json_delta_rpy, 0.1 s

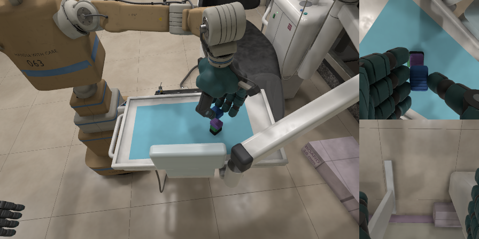R 661 -242 724, 0 0 -100, 0 100 0, 156, tips 0 -96 181, 43 93 184, 14 93 184, -14 93 184, -43 93 184. L 462 648 975, 4 0 -100, 59 -81 2, 25, tips 0 26 179, 43 -25 183, 14 -25 183, -14 -25 183, -43 -25 183. Camera 829 544 1450, -59 -3 -81, 9 99 -10

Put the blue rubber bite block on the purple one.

{"left": {"position": {"x": -0.7, "y": 1.7, "z": -10.7}, "rotation": {"roll": -0.1, "pitch": 0.6, "yaw": -0.2}, "grip": 0.07}}
